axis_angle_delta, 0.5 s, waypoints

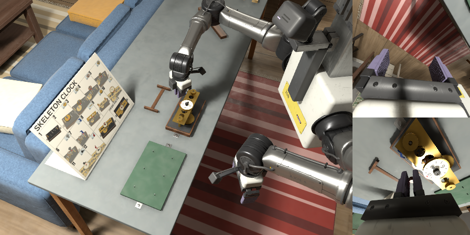R 488 -226 902, 0 0 -100, -43 90 0, 11. L 377 311 1086, 0 0 -100, 0 -100 0, 94. Base. Camera 629 693 1946, -8 -60 -80, -99 13 0

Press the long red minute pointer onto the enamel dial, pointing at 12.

right position: -1.9 3.4 1.8; rotation: 0.00 0.00 1.00 43.2; gripper: 0.2
left position: 0.0 0.0 0.0
base: 0.0 0.0 0.0
